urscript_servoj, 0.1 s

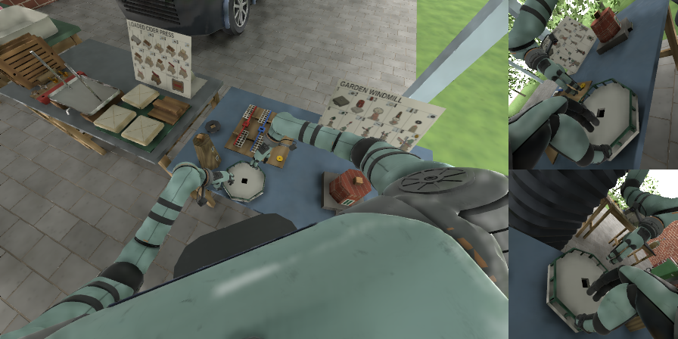R joints 33 42 -47 80 113 -80 -59, 402 -181 94, 0 0 -100, -25 97 0, 31, tips 12 18 105, 18 61 105, 3 62 105. L joints 18 12 -38 94 62 -78 -12, 358 -10 95, 0 0 -100, -25 97 0, 31, tips 13 -18 104, 18 -62 105, 4 -61 105. Torso joints 341. Base. Head -20 60. Camera 75 -24 732, 43 -17 -88, -34 -94 1
servoj([0.5818, 0.7265, -0.8240, 1.3900, 1.9693, -1.4031, -1.0280]) # right
rq_move(157) # right
set_thumb([0.012, 0.018, 0.105]) # right
set_index([0.018, 0.061, 0.105]) # right
set_middle([0.003, 0.062, 0.105]) # right
servoj([0.3125, 0.2134, -0.6664, 1.6446, 1.0739, -1.3656, -0.2127]) # left
rq_move(156) # left
set_thumb([0.013, -0.018, 0.104]) # left
set_index([0.018, -0.062, 0.105]) # left
set_middle([0.004, -0.061, 0.105]) # left
set_torso([0.341])
set_base([0.000, 0.000, 0.0000])
set_head([-0.3494, 1.0479])

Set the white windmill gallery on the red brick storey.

servoj([0.5799, 0.7218, -0.8238, 1.3810, 1.9672, -1.4013, -1.0360]) # right
rq_move(156) # right
servoj([0.3120, 0.2123, -0.6672, 1.6398, 1.0721, -1.3608, -0.2172]) # left
set_index([0.018, -0.061, 0.105]) # left
set_middle([0.004, -0.062, 0.105]) # left
set_base([0.000, 0.000, -0.0001])
